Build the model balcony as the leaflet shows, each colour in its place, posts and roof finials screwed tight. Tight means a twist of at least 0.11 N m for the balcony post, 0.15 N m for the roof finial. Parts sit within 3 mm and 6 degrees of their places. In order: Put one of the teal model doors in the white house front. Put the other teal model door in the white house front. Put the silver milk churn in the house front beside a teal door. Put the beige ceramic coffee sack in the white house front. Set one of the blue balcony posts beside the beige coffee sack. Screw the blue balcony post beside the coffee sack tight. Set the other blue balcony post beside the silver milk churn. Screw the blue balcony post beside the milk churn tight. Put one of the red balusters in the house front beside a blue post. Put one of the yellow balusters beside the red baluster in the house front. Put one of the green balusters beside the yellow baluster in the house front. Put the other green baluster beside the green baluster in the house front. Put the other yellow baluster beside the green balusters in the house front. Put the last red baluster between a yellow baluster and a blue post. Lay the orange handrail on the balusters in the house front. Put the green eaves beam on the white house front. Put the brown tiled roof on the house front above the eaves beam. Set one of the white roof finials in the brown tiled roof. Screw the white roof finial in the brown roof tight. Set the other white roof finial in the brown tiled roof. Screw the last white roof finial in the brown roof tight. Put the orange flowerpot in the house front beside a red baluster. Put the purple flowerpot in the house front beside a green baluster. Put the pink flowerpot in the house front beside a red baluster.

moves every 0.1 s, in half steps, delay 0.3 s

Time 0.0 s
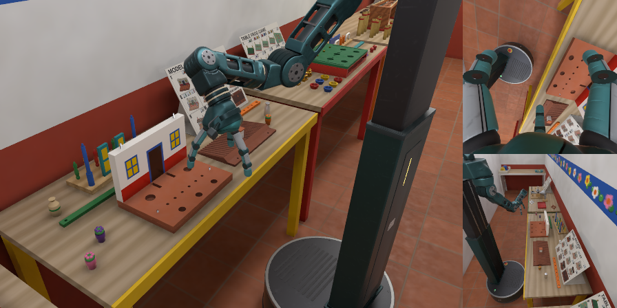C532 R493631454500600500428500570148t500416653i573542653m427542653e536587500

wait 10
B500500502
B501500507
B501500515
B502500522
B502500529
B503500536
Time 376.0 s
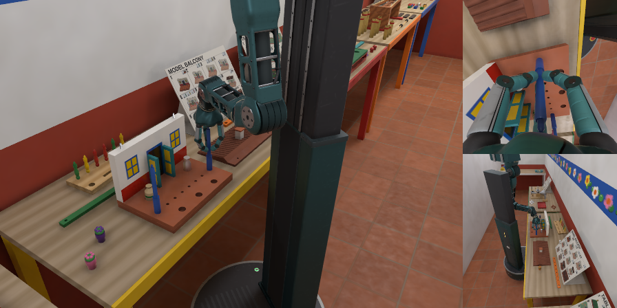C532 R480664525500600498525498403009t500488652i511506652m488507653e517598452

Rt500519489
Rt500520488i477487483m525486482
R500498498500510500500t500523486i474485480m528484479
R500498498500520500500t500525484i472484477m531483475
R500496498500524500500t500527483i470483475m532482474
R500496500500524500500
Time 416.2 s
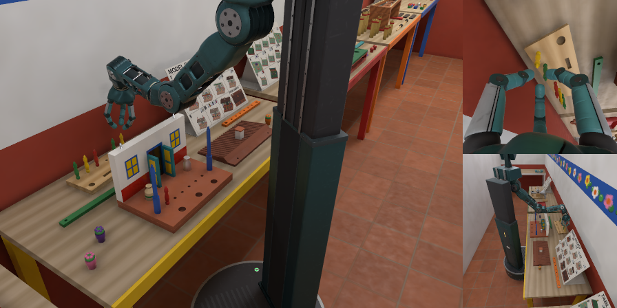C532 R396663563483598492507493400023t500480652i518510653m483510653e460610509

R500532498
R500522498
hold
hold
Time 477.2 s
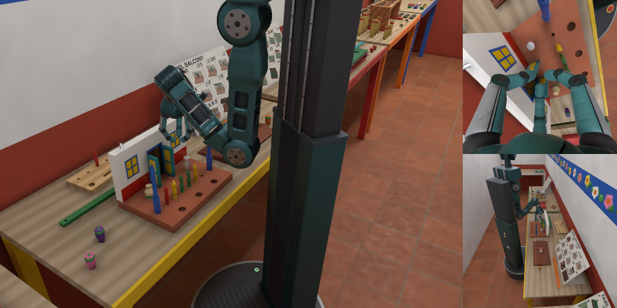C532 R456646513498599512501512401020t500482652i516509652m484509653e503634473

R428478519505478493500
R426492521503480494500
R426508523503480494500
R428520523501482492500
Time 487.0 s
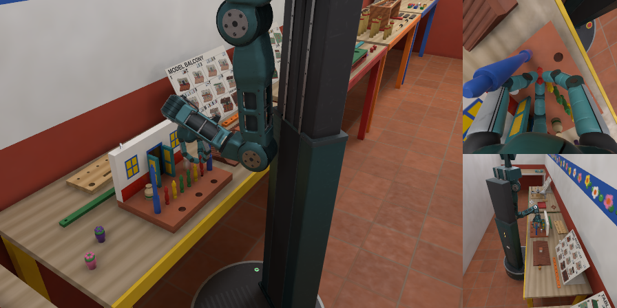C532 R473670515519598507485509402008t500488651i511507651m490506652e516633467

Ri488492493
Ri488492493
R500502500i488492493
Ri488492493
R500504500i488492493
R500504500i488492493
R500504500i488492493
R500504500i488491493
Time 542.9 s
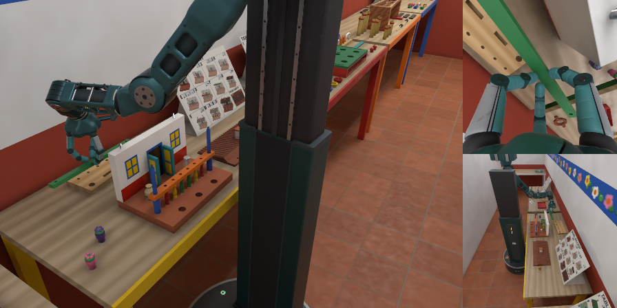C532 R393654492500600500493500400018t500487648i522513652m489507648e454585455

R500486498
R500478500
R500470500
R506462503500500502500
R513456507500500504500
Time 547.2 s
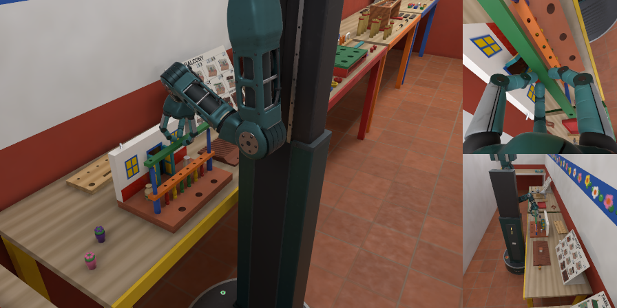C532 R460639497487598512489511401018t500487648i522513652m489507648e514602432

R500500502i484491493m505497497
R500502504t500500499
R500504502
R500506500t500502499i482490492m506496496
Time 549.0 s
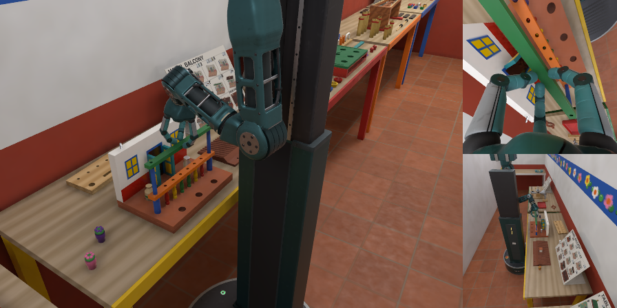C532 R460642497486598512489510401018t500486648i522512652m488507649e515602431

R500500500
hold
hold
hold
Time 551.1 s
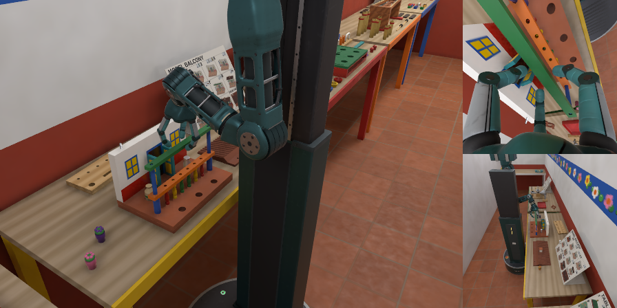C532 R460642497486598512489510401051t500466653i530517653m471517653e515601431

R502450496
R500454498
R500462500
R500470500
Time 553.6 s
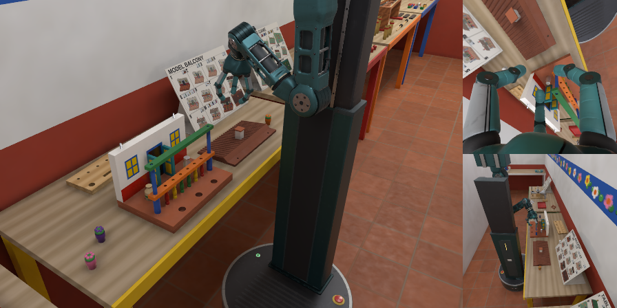C532 R501627546486598511490510401054t500464653i531518653m470518653e552602486

B500500492
B501500483
B500500473
B500500464
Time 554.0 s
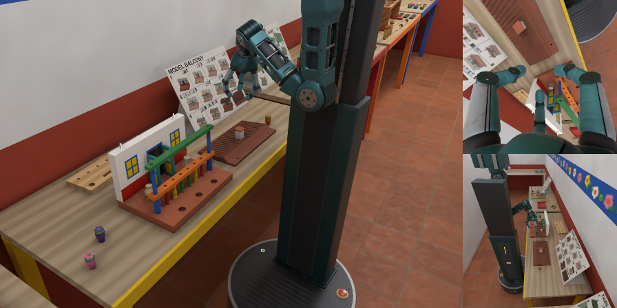C532 R506627554486598511490510401054t500464653i531518653m470518653e557602491

B500500456
B500500449
B500500442
B500500436
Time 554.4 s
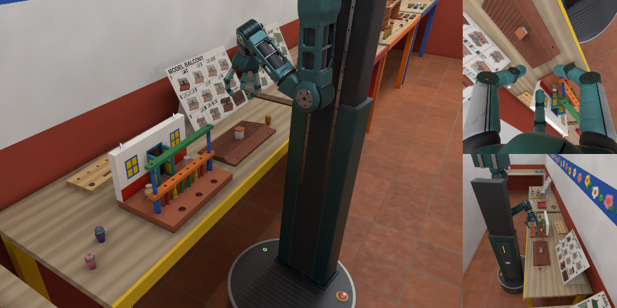C532 R509627557487598513482510402054t500464653i531518653m470518653e555602492

B500500431
B500500427
R502500502 B500500424
B500500421
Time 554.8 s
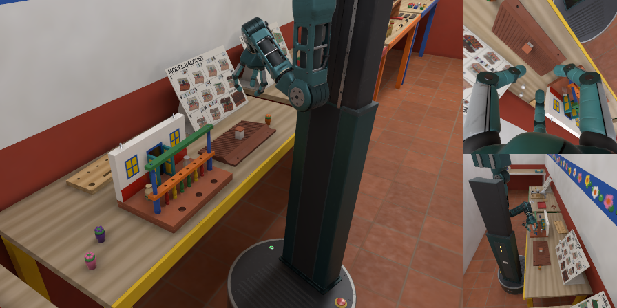C532 R517627565490598515466510407054t500464653i531518653m470518653e551602493

B500500418
B500500418
B500500419
B500500421
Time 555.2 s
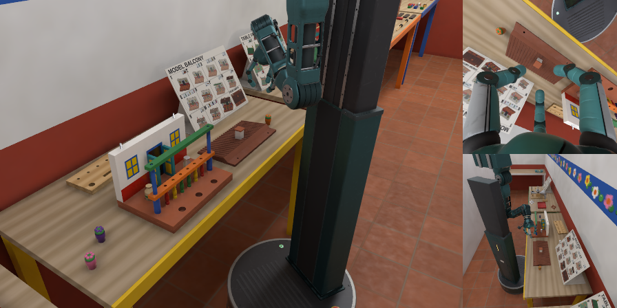C532 R531627574493598516445510417054t500464653i531518653m470518653e547602496

B500500423
B500500426
B500500431
B500500437
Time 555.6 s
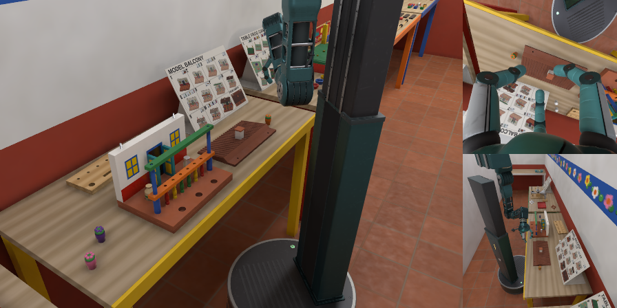C532 R546627580497598518427510433054t500464653i531518653m470518653e543602500

B500500444
B500500450
B500500458
B500500466
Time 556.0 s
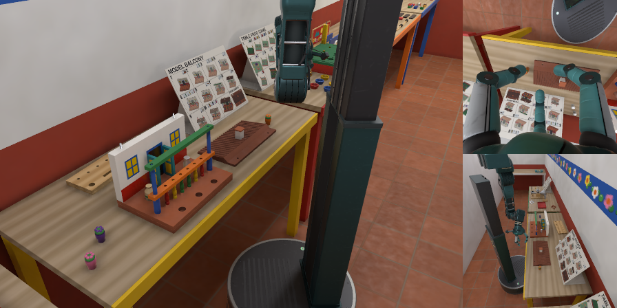C532 R559627582501598518415510448054t500464653i531518653m470518653e541602504

B500500475
R498500500 B500500484
B500500492
B506500491
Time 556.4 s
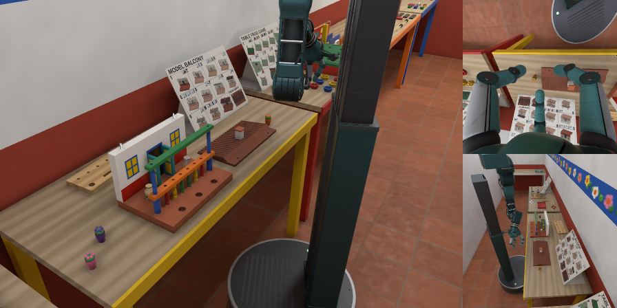C532 R570627581504598517408510462054t500464653i531518653m470518653e540602507

B519500478
B533499460
B545498445
R488500503 B551497438
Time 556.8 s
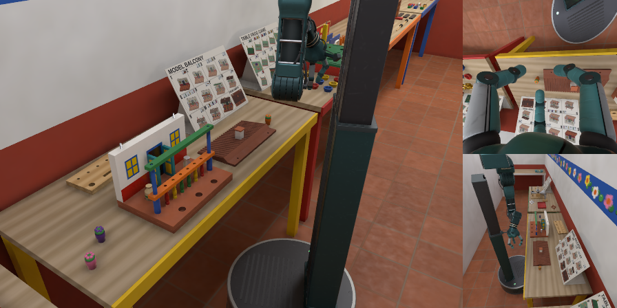C532 R572627581504598517407510465054t500464653i531518653m470518653e539602508

B551497439
B545498446
B535499459
B521499474
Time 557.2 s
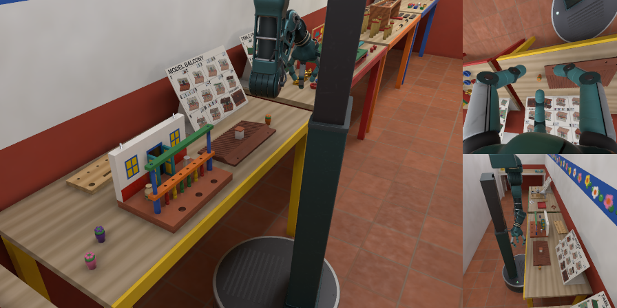C532 R564627583507598517403510480054t500464653i531518653m470518653e521602516

hold
hold
R504498496
hold
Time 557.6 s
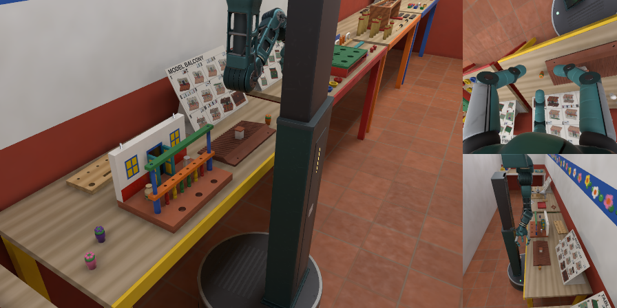C532 R558627587509598515401511493054t500464653i531518653m470518653e507602525

hold
hold
hold
R502500500
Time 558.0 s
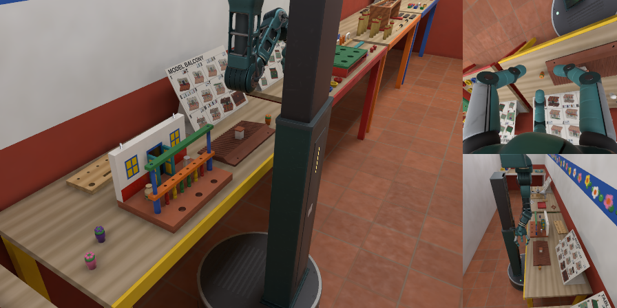C532 R559626586509598516401510493054t500464653i531518653m470518653e507602525

hold
hold
R492506501
R482512502498502502500
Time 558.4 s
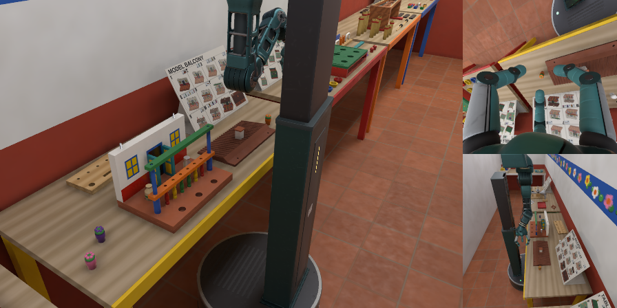C532 R558627587509598515401510493054t500464653i531518653m470518653e507602525

R472520503496502502500
R464528502496502502500
R452540499496504504500
R441546498494506505500
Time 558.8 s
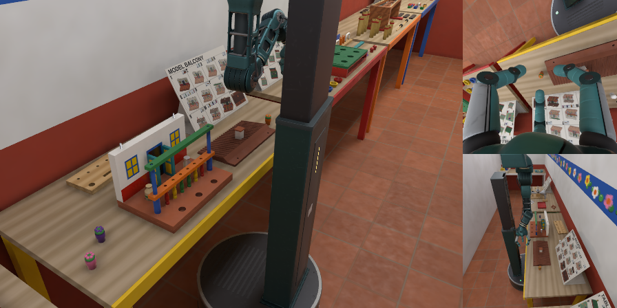C532 R557628587508599515401509493054t500464653i531518653m470518653e507602525

R438550498494506505500
R436552498494506505500
R434552499494504505500
R432550501495504507500
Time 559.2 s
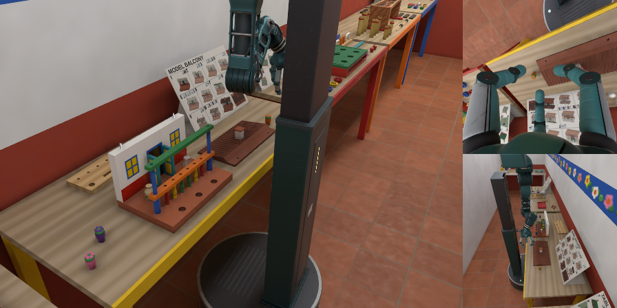C532 R546636587506599511400507496054t500464653i531518653m470518653e507601520

R432548501495504507500
R430546501497504506500
R430544501495504507500
R432546503495504507500
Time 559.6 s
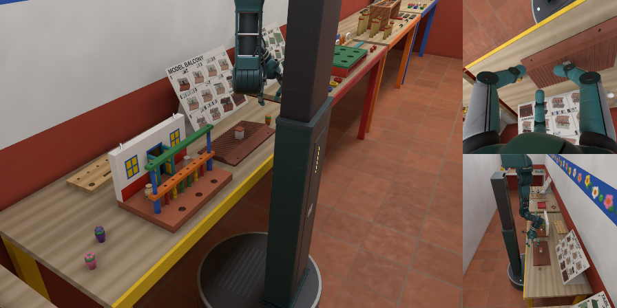C532 R532647586504600507400504499054t500464653i531518653m470518653e511601517

R438552502494506505500
R450554499494506503500
R470554499496504502500
R488550499498502502500
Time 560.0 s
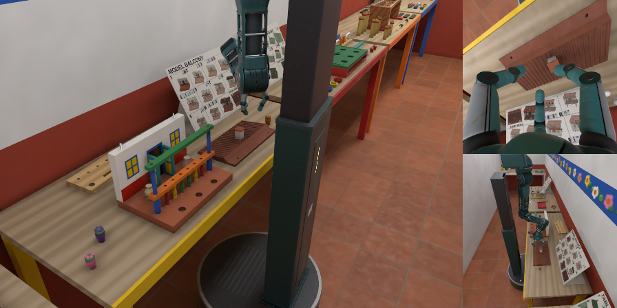C532 R518656586501600504400501502054t500464653i531518653m470518653e515602521

R498538500
R500526500
R500512500
hold
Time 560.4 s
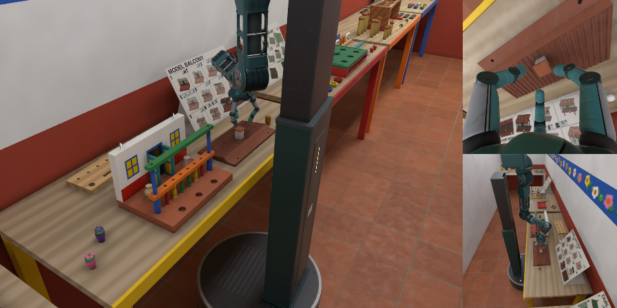C532 R509669586500600500400500506054t500464653i531518653m470518653e515602526

hold
R498506500
R498512498
R498520498
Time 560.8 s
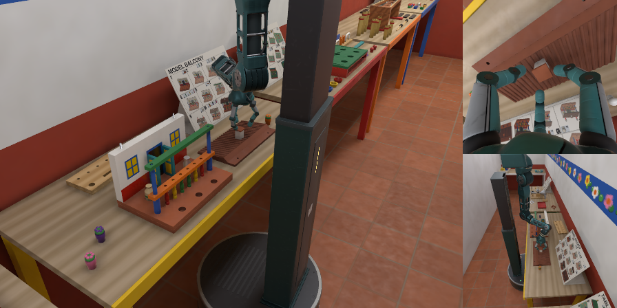C532 R509673586500600500400500506054t500464653i531518653m470518653e514602526

R498528498
R498530500
R498530500
R498524500
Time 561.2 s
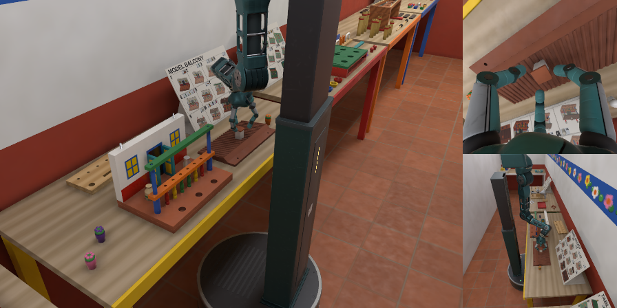C532 R509676586500600500400500506054t500464653i531518653m470518653e514602527

R500516500
R500508500500502500500
hold
hold
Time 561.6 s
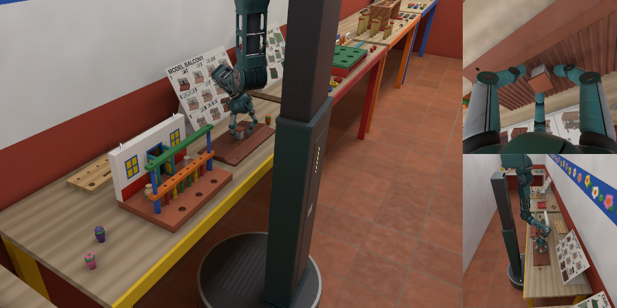C532 R508681586500600500400500506054t500464653i531518653m470518653e514603529

hold
Rt500505500i495497500m504498500
R502500500t500507498i492495497m508495497
Rt500502500i498499500m502499500
Rt500504499i495497499m505497499
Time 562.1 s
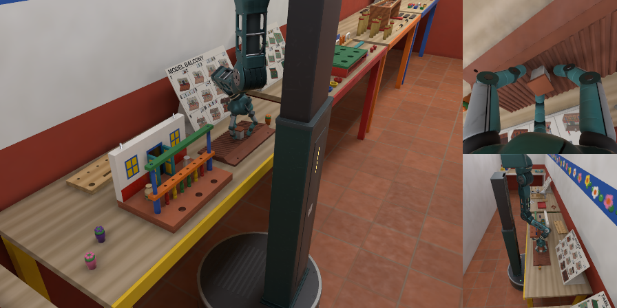C532 R508683586500600500400500507054t500465653i531518653m470517653e513603529

Rt500510497i489493496m511494496
Rt500504501i498499501m503499501
Rt500502501i499499501m501499501
Rt500501502i504503502m495503502
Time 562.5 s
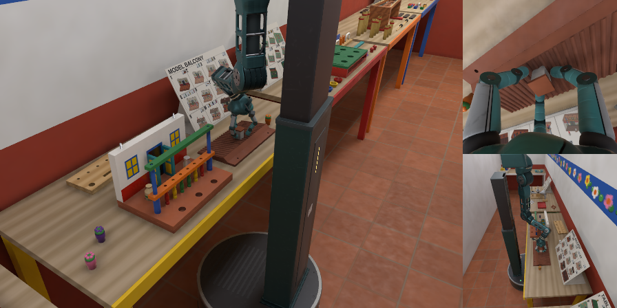C532 R509683586500600500400500507041t500471652i525514652m476514652e513603529

Rt500504501m497502501
Rt500505500
Rt500501499i499500500m501500500
Rt500509495i488493495m512493495
Rt500518491i477487488m523487488
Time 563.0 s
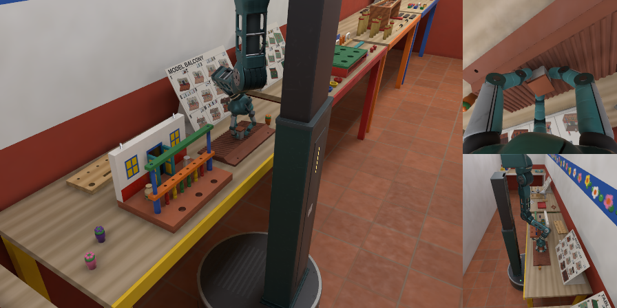C532 R509683586500600500400500507035t500476653i523513652m476514652e513603529

Rt500523488i473484483m527484483
Rt500518492i480488489m521488488
hold
Rt500514493i484491492m518489490
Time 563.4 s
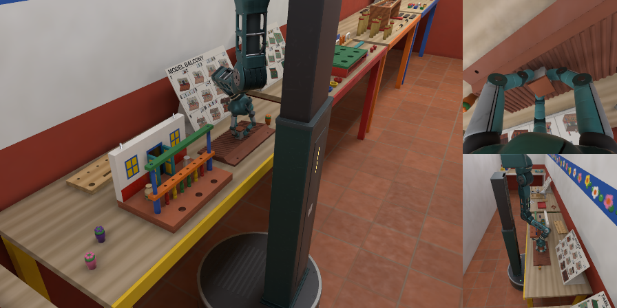C532 R509683586500600500400500507027t500480651i519511650m480512651e513603529

Ri485491492m517490491
hold
R500498500
R500496500
R500492500
R500490500
R500488500
R500486500t500515493i483491491m518489490
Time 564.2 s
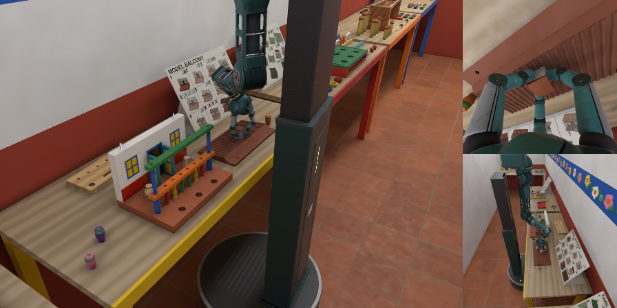C532 R509683586500600500400500507026t500480651i518511650m480511651e513603529

R500484500t500517491i481489489m521487488
R500486498t500519490i478488487m524485486
Rt500520489i477487486m525485485
R500496500m525485484
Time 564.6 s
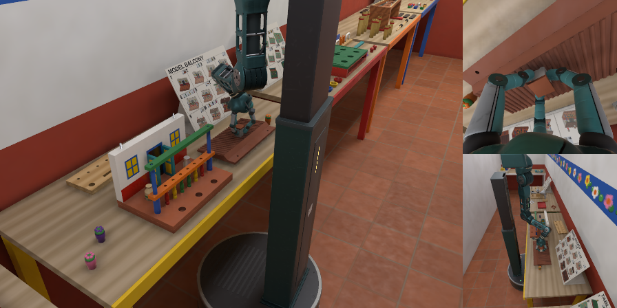C532 R508680586500600500400500507026t500481651i518511650m480511651e514603528

Rm525485484
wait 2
Rm525484484
Rm525484484
Rm524484484
Rm524484484
R500494500m524484484
R500488498m524484484
R500480498500498500500m524484484
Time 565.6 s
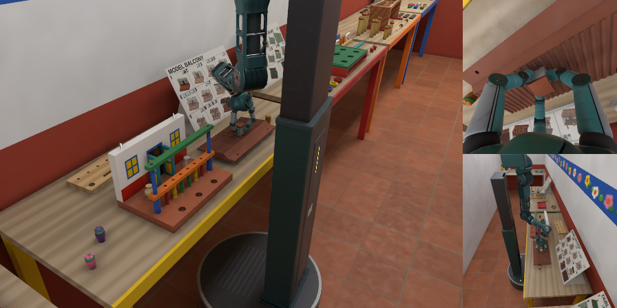C532 R508679586500600500400500507025t500481651i518510650m480511651e514602528

R498474498500494500500m524484484
R494466497500490500500m524484484
R488458497500484500500m524484484
R484452498500478500500m524484484
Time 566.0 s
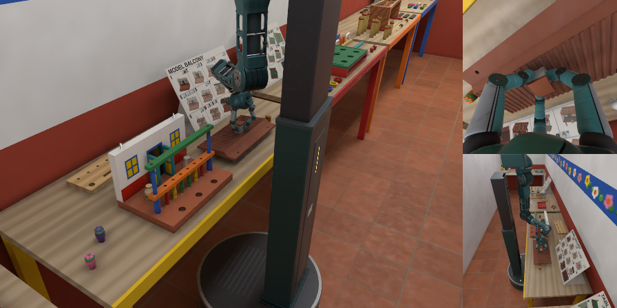C532 R508676586500600500400500506025t500481651i518510650m480511651e514602527

R480452496500472500500m524484484
R478456496498468500500i478488487m524484485
R474458497500466500500m524484485
R473462495500466500500m524483485
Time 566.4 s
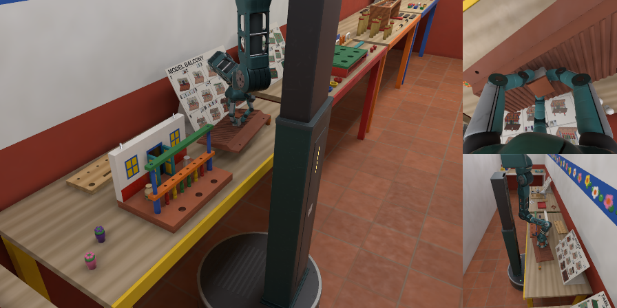C532 R505667585500600500400500492025t500481651i518510650m480511651e516602525

R473464495500466500500m524483484
R475464494500466500500m524483484
R476464496500466500500m524483485
R473466495500466500500m524483485
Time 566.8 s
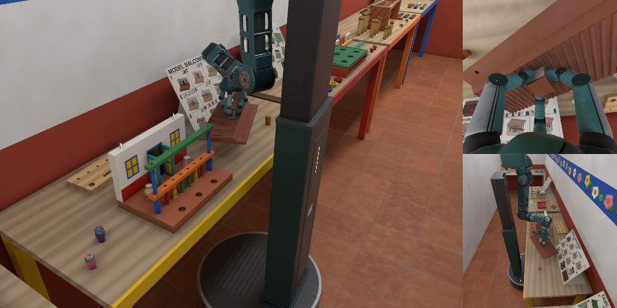C532 R500658584500600500406500467025t500481651i518510650m480511651e519602523

R473466495500466500500m524483484
R473468495500466502500m524483484
R473468495500466502500t499520489i478488487m524483484
R473468491498466500500t499520489i478488487m524483484
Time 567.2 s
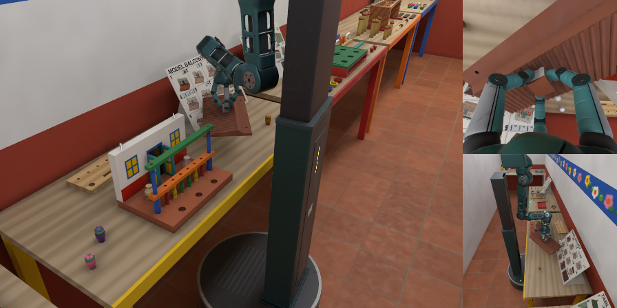C532 R494651583501600500418501443025t500481651i518510650m480511651e521601522

R471468489498466500500t499520489i478488487m524483484
R469468487500466500500t499520489i478488487m524483484
R466468485500466500500t499520489i478488487m524483484
R466468483500466500500t499520489i478488487m524483484
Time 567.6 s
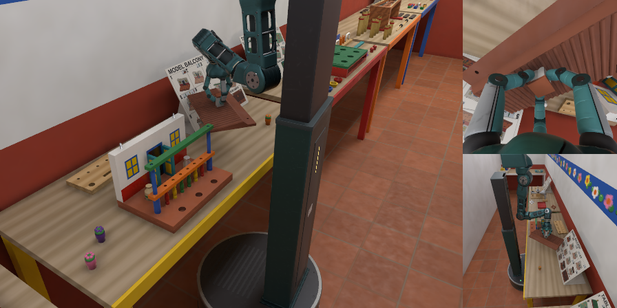C532 R488644581501600500435500424025t500481651i518510650m480511651e523601523

R464468483500466502500t499520489i478488487m524482484
R462470482500466502500t499520489i478488487m524482484
R462470478500466500500t499520489i478488487m524482484
R461472474498468500500t499520489i478488487m523482484
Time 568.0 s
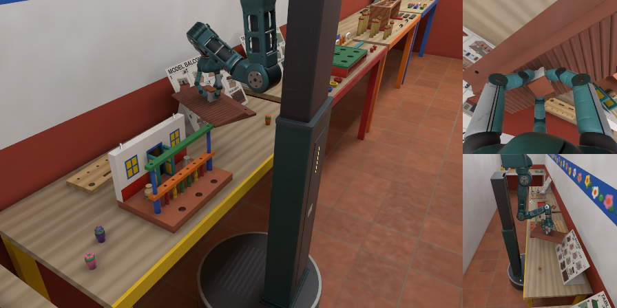C532 R482638579501600500454501411025t500481651i518510650m480511651e523601525

R461472472498466500500t499520489i478488487m524482484
R463474470500466500500t499520489i479489487m524482484
R463476468500466502500t499521489i479489487m524482484
R464480463498466502500t499521489m524482484
